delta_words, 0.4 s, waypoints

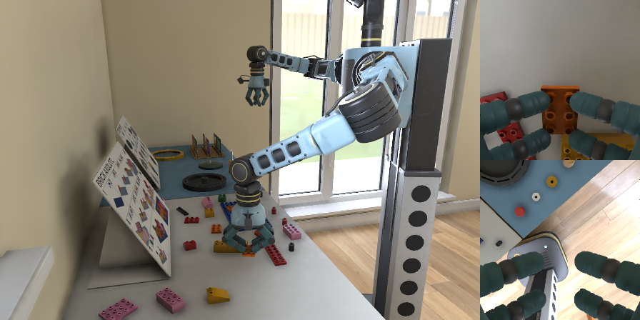R 72 194 1531, 0 100 0, 43 -1 90, 22, tips 19 -19 109, 19 19 109, -19 20 109, -19 -20 109. L 16 468 812, 0 100 0, -100 0 3, 14, tips 19 15 108, 19 -15 109, -19 -15 109, -19 15 109. Base. Camera 511, 0 27 96, 100 1 0

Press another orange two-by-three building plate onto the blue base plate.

R right 0 open 1t500500500m500500500r500500500 L right 6 up 6 away 105 cw 27 close 14t500493495i500511492m500511492r500490493 B500500500
